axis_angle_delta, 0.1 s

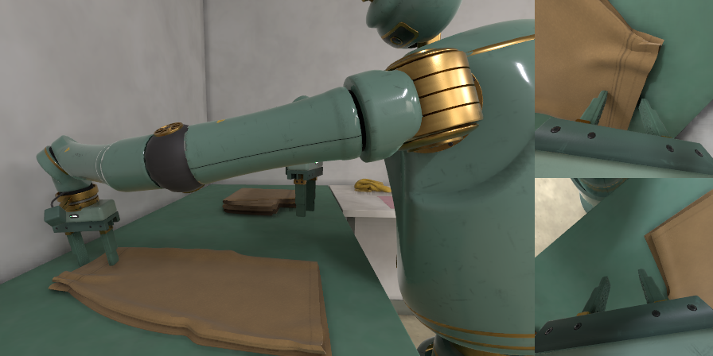R 358 34 103, 0 0 -100, -9 100 0, 50. L 681 341 23, 1 -19 -98, 90 42 -7, 56. Base. Camera 74 649 259, 53 -84 -12, -85 -53 -1

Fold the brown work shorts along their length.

right position: 0.0 0.0 0.0
left position: -0.1 0.0 -0.3
base: 0.0 0.0 0.0
